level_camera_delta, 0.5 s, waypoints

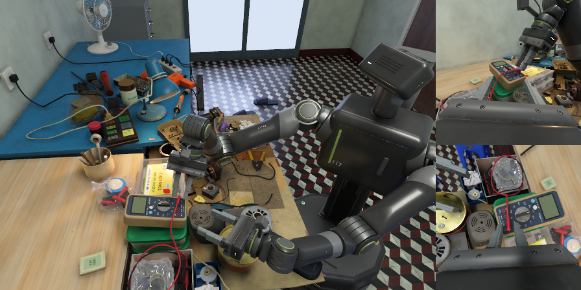R -107 648 555, -25 87 -43, -97 -22 12, 24. L -19 651 456, -88 1 47, 47 16 87, 66. Camera 1496, 1 64 77, 100 -1 0

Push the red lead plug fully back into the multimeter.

R502490500500500500556 L509498494500500500513
